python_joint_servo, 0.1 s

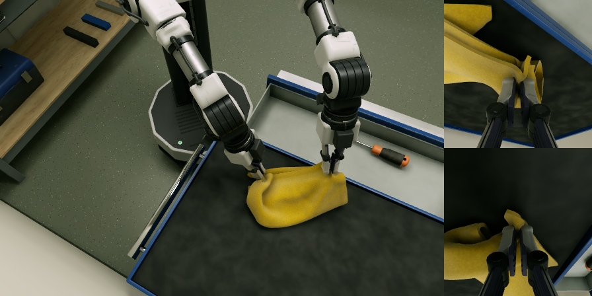R joints 108 -20 41 23 -48 -42, 757 31 986, 24 29 -93, -76 64 0, 3. L joints 109 -5 31 5 -58 -8, 825 174 1061, 34 -8 -94, 20 98 -1, 5. Torso joints 700. Camera 1087 -117 1766, -47 9 -88, 28 96 -5
right.servo_j([1.886, -0.350, 0.720, 0.399, -0.841, -0.741])
right.gripper.move(0.003)
left.servo_j([1.900, -0.088, 0.533, 0.088, -1.009, -0.144])
left.gripper.move(0.005)
torso.move(0.700)

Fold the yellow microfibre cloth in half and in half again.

right.servo_j([1.889, -0.351, 0.725, 0.400, -0.841, -0.740])
right.gripper.move(0.000)
left.servo_j([1.905, -0.091, 0.556, 0.087, -0.989, -0.143])
left.gripper.move(0.004)
